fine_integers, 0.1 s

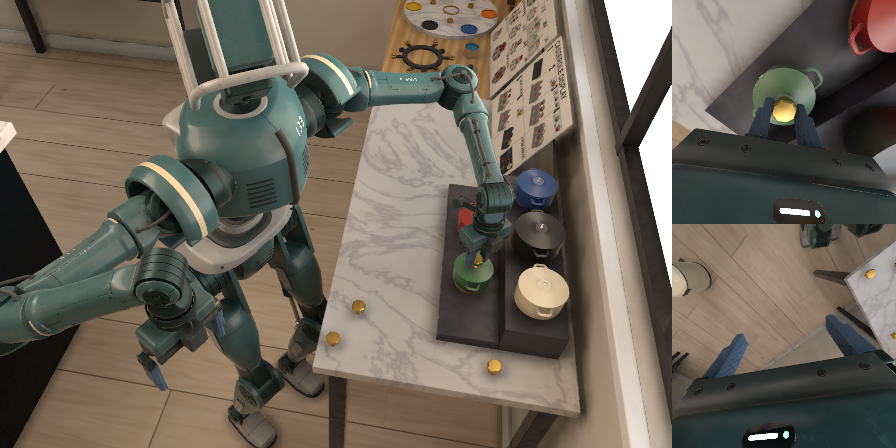R 274 -381 379, 0 0 -100, 0 100 0, 110. L 463 284 115, 0 0 -100, 40 92 0, 31. Base. Camera 737 -598 1216, -41 52 -75, 78 63 1
27426,-38098,37920,-9,31410,15,11000,46272,28426,11511,6427,30730,43,3080,0,0,0

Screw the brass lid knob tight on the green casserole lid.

27497,-38125,37941,3,31418,5,11000,46199,28515,11214,11237,29338,-25,33,-2,-20,-4
